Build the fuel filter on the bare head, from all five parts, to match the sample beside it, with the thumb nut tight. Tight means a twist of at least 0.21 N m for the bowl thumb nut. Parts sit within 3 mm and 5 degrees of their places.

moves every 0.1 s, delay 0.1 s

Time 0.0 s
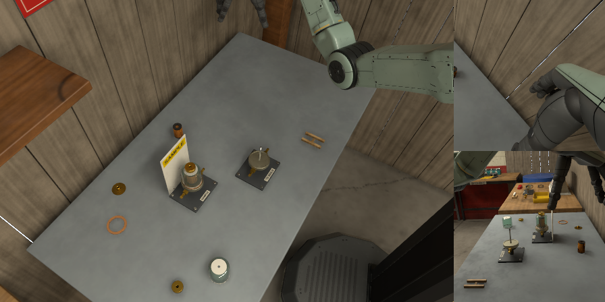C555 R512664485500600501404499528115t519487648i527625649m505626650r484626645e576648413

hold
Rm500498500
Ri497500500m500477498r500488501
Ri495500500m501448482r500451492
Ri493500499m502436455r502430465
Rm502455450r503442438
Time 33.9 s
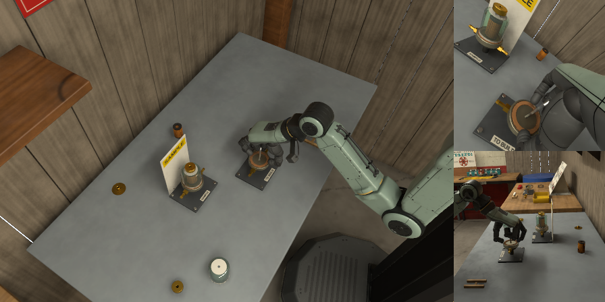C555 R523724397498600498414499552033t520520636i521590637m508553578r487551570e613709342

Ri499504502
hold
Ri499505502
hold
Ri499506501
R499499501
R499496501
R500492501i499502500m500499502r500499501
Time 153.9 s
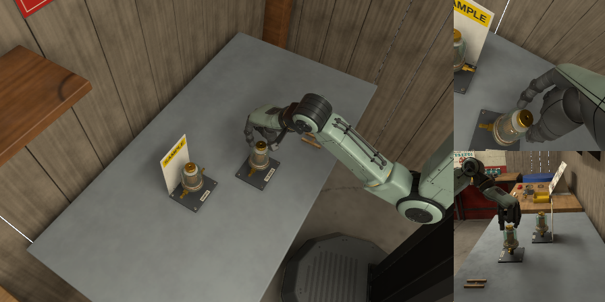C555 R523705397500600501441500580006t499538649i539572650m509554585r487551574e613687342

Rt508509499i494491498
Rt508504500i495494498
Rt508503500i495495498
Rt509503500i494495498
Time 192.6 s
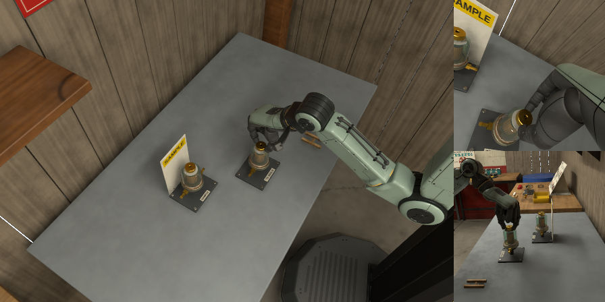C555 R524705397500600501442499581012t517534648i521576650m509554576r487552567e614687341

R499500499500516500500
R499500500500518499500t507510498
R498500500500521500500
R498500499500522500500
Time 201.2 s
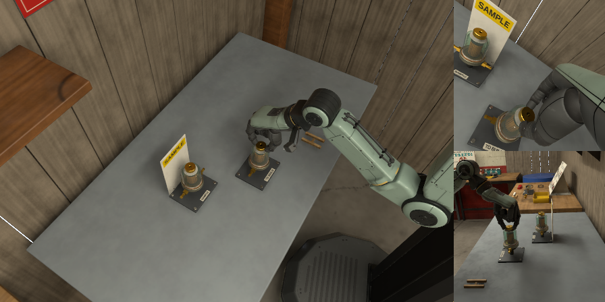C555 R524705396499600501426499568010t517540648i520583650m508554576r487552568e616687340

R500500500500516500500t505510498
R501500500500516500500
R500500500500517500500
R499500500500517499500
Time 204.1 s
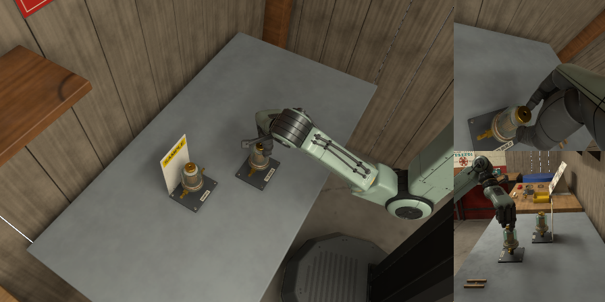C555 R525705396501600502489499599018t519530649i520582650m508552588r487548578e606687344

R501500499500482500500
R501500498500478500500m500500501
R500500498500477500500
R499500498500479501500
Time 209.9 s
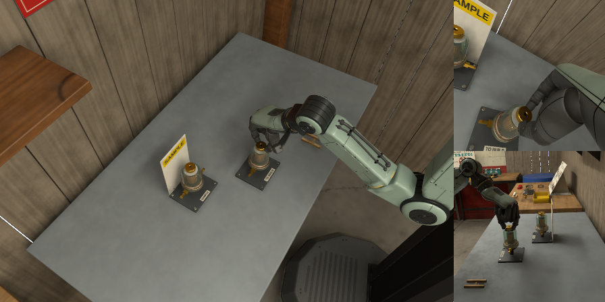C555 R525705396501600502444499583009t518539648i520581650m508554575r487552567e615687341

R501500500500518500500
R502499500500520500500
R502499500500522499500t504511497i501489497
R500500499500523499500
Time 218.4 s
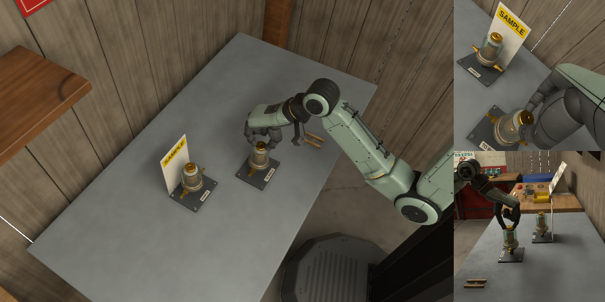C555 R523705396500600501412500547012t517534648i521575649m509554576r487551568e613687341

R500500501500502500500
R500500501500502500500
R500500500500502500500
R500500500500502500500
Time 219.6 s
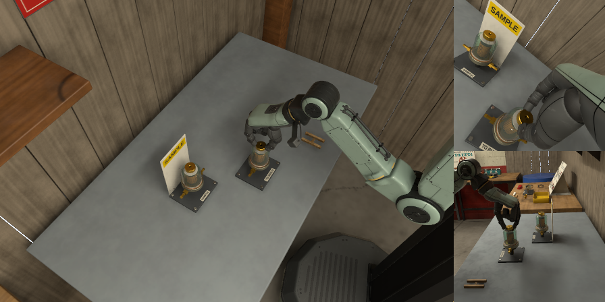C555 R523705397500600501416500554012t518534648i524576650m509554576r487551568e614687341

R500500500500505500500
R500500500500505500500
R499500500500504500500t511531489i502472489
hold
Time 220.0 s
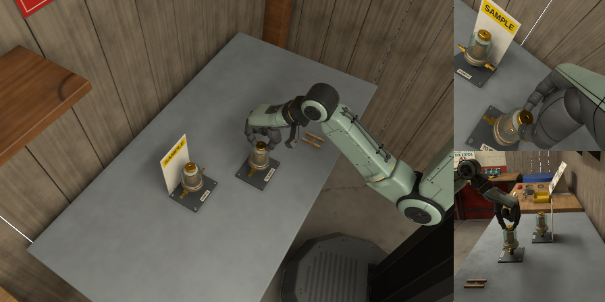C555 R523705397500600501419500559012t517534648i524576650m509554576r487551568e614687341

hold
R500500500500502500500
R500500500500503500500
R500500500500504500500
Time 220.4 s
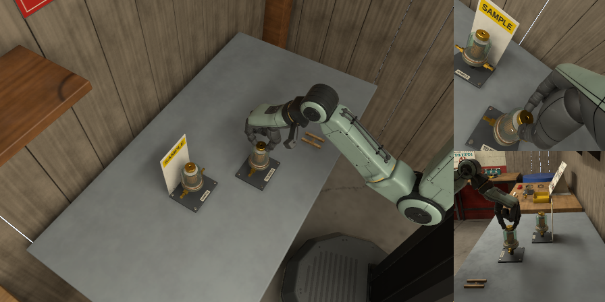C555 R523705397500600501420499560012t518534648i522576650m509554576r487551568e614687341

R500500500500504500500t512531489i504473490
R500500500500504500500
R500500500500504500500
R499501500500505499500
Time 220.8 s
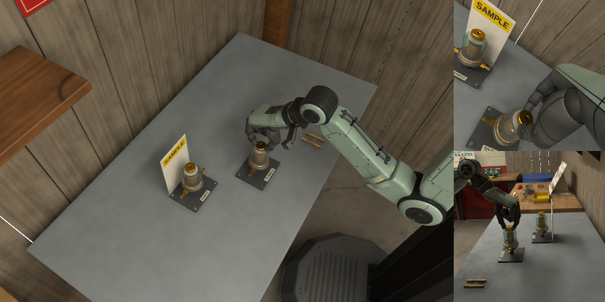C555 R523705397500600501423499564012t519534648i524576650m509554576r487551568e614687341

R499501499500504499500i501472489
R499500499500504500500
R500500500500504500500t512531488i503473489
R500500500500504500500
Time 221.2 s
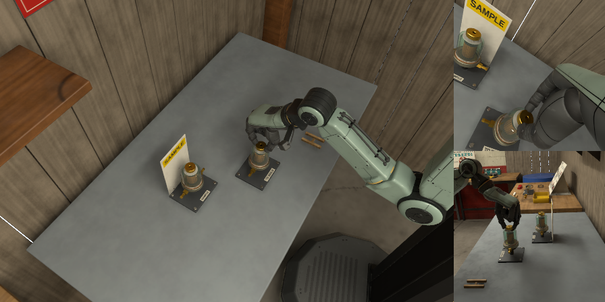C555 R523705397500600501427500568012t519534648i521576650m509554576r487551568e614687341

R500500500500504500500i505474490
R499500500500503500500t511531489i503473489
hold
R499500499
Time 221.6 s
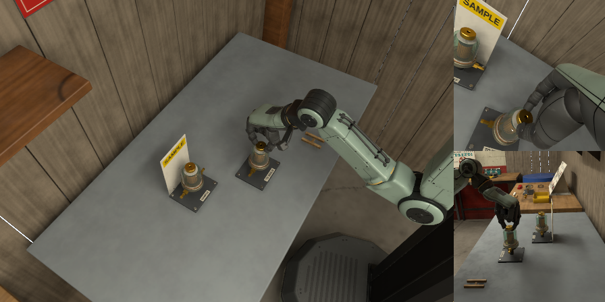C555 R523705397500600501430499571012t520534648i523576650m509554576r487551568e614687341

hold
hold
R499500500500502500500
R499500500500504500500
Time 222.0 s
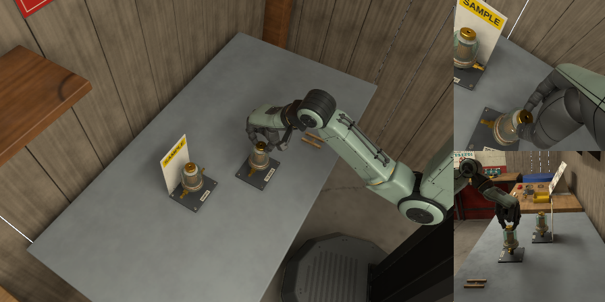C555 R523705397500600501430499571012t520534648i523576650m509554576r487551568e614687341

R499500500500504500500
R500500500500504500500
R501500501500504500500
R501500501500504500500t502529489
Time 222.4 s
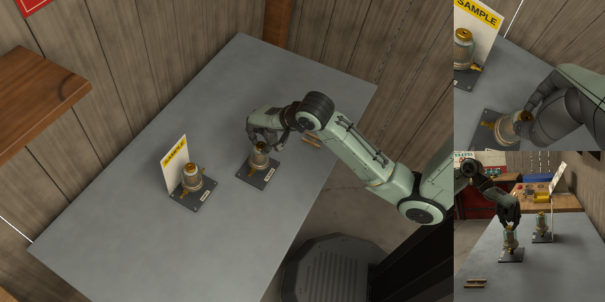C555 R523705397500600501434499575010t527535648i522575650m509554576r487551568e614687341

R501500501500505500500
R501500501500505499500
R501500501500504499500
R501500501500504500500
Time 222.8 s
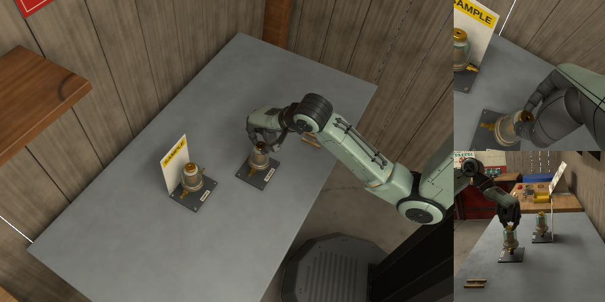C555 R523705396500600501438500579010t525535648i523575650m509554576r487551568e613687342

R502500502500504500500
R502500502500504500500
R501500502500504500500
R502500502500504499500t502529489
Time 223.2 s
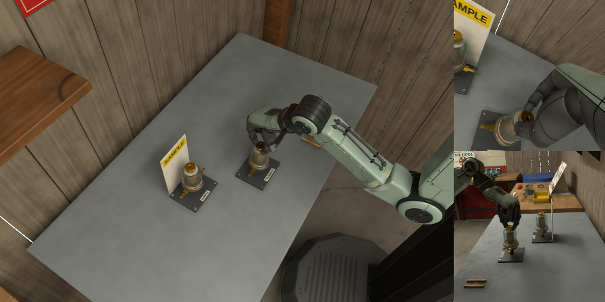C555 R522705396500600501442499582007t530538647i523574649m509554576r487551568e613687342

R503500502500504499500t496525491
R503500502500504500500
R504500502500503500500
Rt495524491i503474489
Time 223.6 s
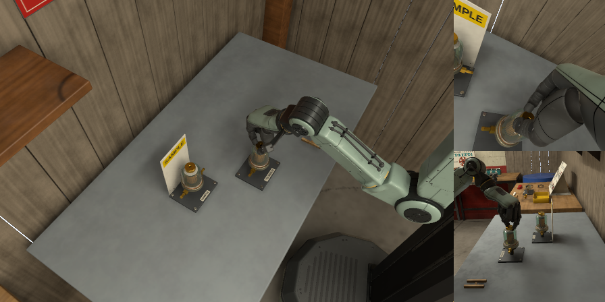C555 R522705396500600501446499584006t530539647i523574649m509554576r487551568e613687342

hold
hold
R502499501500500500500t495524491
hold
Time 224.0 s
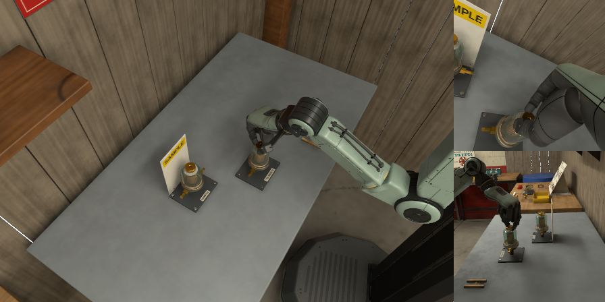C555 R522705396500600500446499584006t528539647i521573649m509554576r487551568e612687342

Rt495524491
R503500502
Rt496521493i504478492
Rt498509497i501491497
Rt501500500i500501500
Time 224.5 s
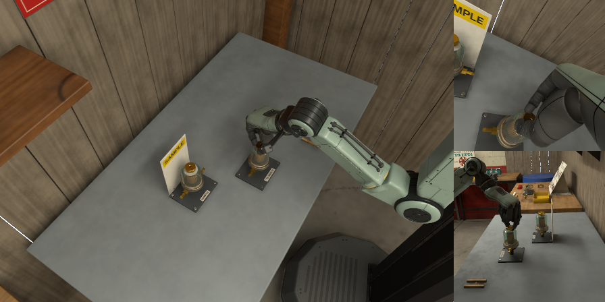C555 R521705396499600501446499584006t526539647i521573649m509554576r487551568e612687342

Rt501500500
Rt500500499i500501500
Rt499500500
Rt498499500i499501500
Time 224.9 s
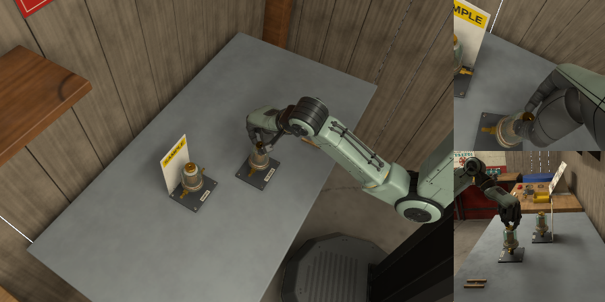C555 R522705396500600501446499584010t528536647i521576649m509554576r487551568e612687342

Rt497494500i499506500m500499503r500499502
Rt493488500i498512500m500497505r500499506
Rt491484500i498515500m500497507r500497508
Rt494491501i499508501m499499508r500498508
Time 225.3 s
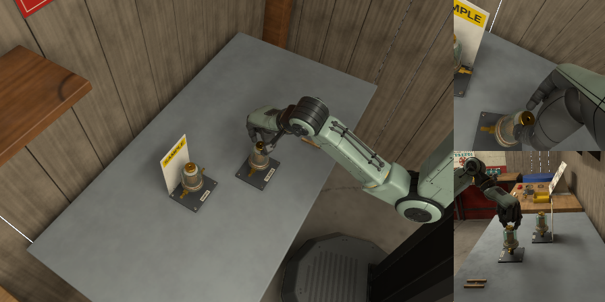C555 R522705396500600501446499584026t522524648i519588649m509551581r487549573e612687342

Rt498497501m499501507r500499506
Rm500501506
Rm500500503
Rm500501502r500500501
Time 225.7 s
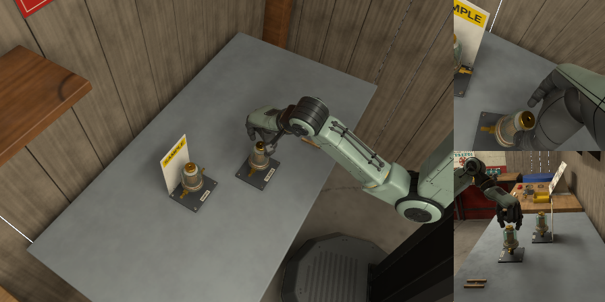C555 R522705396500600501446499584031t520521649i519591650m508552589r487548579e612687342

hold
hold
R502495501500499500500t500498500i500502500
R504490502501497499500t500495500i500505500
R504485502501494499500t500491500i500509500
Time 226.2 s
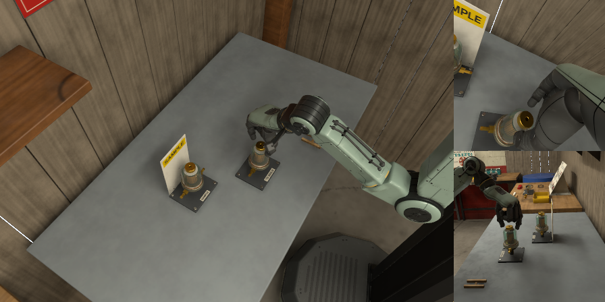C555 R523703397500600501444499583034t520519649i519593650m508553590r487548580e612687342

R503482502500491499500t500490500i500510500
R502480502500489500500t500490500i500510500
R501481502500487500500
R500484502500486500500
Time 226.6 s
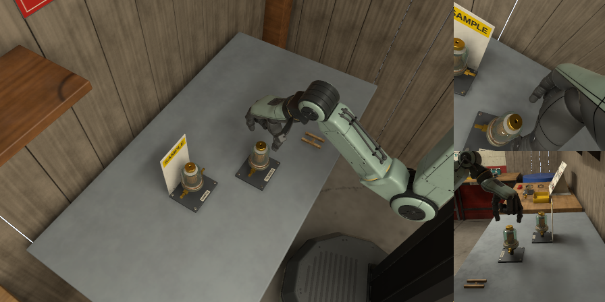C555 R524695398500600502431499572052t520508649i519605650m508553590r487548580e609687344

R500486503500486500500
R500490502499487499500
R500493501499489500500
R500497501500492500500
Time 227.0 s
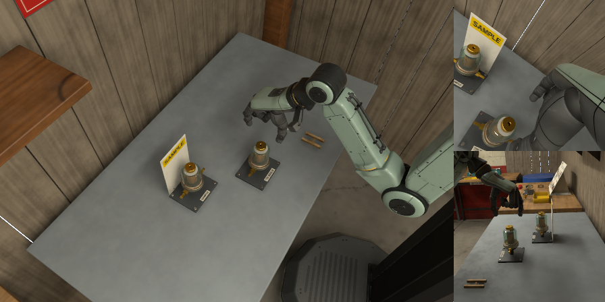C555 R524690398500600501418500557053t519507649i519606650m508553590r487548580e606687347

R500498501500494500500
hold
hold
hold
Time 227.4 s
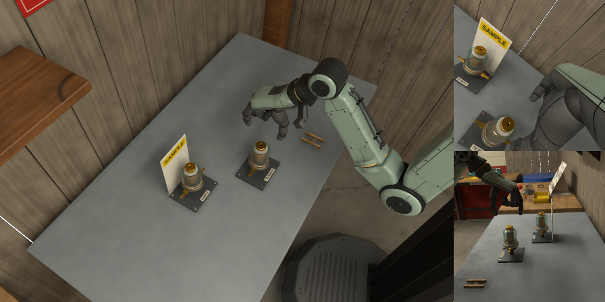C555 R524689399500600501415500553053t519507649i519606650m508553590r487548580e605687347

R499498505t500495500i500505500
R498495512t500492500i500508500
R497492519t500489500i500510500
R496490524t500489500i500510500
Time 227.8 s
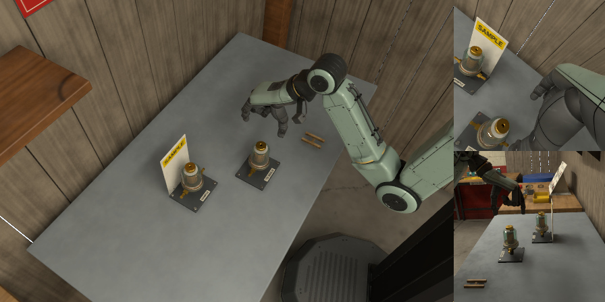C555 R523687403500600501415500553066t519499649i519614650m508553590r487548580e602687351

R495487529t500489499i500510498
R495485532t500493498i501507498
R495485534500499500500t500496499
R495486534
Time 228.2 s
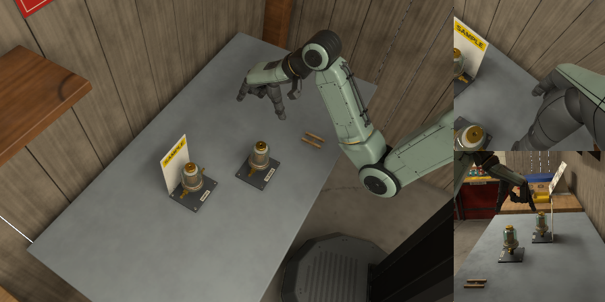C555 R521681417500600501415500552081t519487647i520622649m508553590r487548580e593684362

R495485533
R495485532
R495486529
R495488525
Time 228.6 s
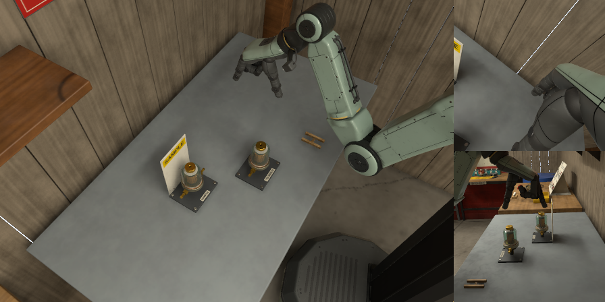C555 R519675431500600500415500552081t519487647i520622649m508553590r487548580e586679374

R497491520
R498493514
R499496507
hold
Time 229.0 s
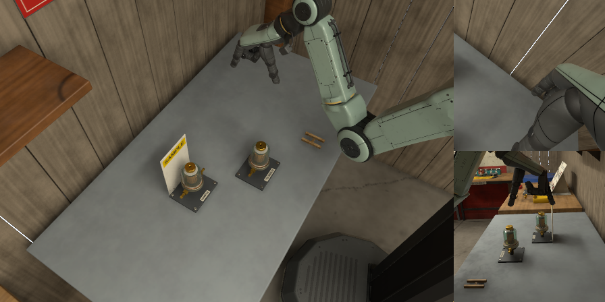C555 R518672438500600501415500552081t519487647i520622649m508553590r487548580e583676379

R500500500500500501500
hold
hold
hold
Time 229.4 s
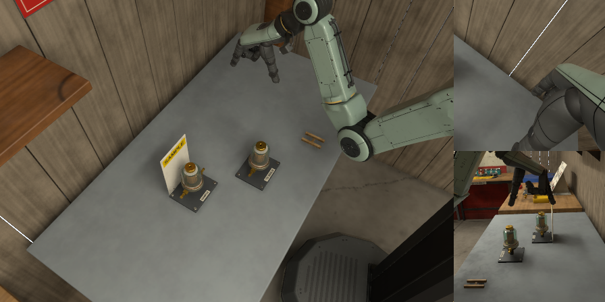C555 R518672438500600501415499552081t519487647i520622649m508553590r487548580e584676379

hold
hold
hold
hold
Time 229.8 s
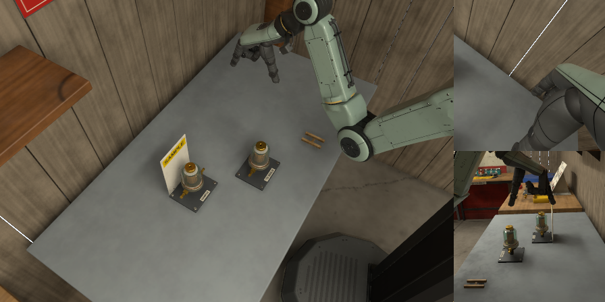C555 R518672438500600501415499552081t519487647i520622649m508553590r487548580e584676379

hold
hold
hold
hold
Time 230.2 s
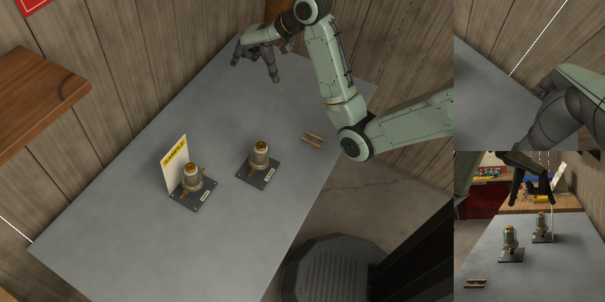C555 R518672438500600501415499552081t519487647i520622649m508553590r487548580e584676379

done
